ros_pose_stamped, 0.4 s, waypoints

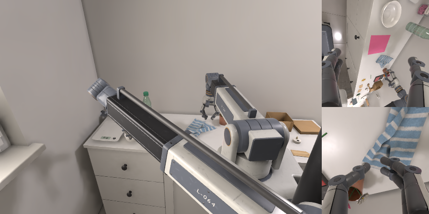R 153 -656 891, 0 -1 -100, 97 -25 0, 19, tips 0 -19 145, 12 17 147, -12 17 147. L 521 -327 1039, -21 -52 -83, 23 -85 47, 126, tips 0 75 145, 12 -74 147, -12 -74 147. Camera 242 363 1478, 18 -87 -46, -98 -18 -5
right_pose: {position: {x: 0.1535, y: -0.6563, z: 0.8905}, orientation: {x: 0.792, y: 0.611, z: -0.002, w: 0.003}}
right_gripper: {position: 0.0187}
right_thumb: {thumb_x: 0.0000, thumb_y: -0.0186, thumb_z: 0.1455}
right_index: {index_x: 0.0115, index_y: 0.0175, index_z: 0.1470}
right_middle: {middle_x: -0.0115, middle_y: 0.0171, middle_z: 0.1468}
left_pose: {position: {x: 0.5209, y: -0.3267, z: 1.0388}, orientation: {x: 0.953, y: 0.084, z: -0.131, w: 0.259}}
left_gripper: {position: 0.1261}
left_thumb: {thumb_x: 0.0000, thumb_y: 0.0751, thumb_z: 0.1455}
left_index: {index_x: 0.0115, index_y: -0.0741, index_z: 0.1465}
left_middle: {middle_x: -0.0115, middle_y: -0.0741, middle_z: 0.1465}

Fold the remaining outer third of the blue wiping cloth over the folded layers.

right_pose: {position: {x: 0.1285, y: -0.6745, z: 0.8259}, orientation: {x: 0.749, y: 0.663, z: -0.003, w: 0.004}}
right_gripper: {position: 0.0189}
right_thumb: {thumb_x: 0.0000, thumb_y: -0.0190, thumb_z: 0.1459}
right_index: {index_x: 0.0115, index_y: 0.0181, index_z: 0.1470}
right_middle: {middle_x: -0.0115, middle_y: 0.0174, middle_z: 0.1469}
left_pose: {position: {x: 0.5210, y: -0.3266, z: 1.0388}, orientation: {x: 0.953, y: 0.084, z: -0.131, w: 0.259}}
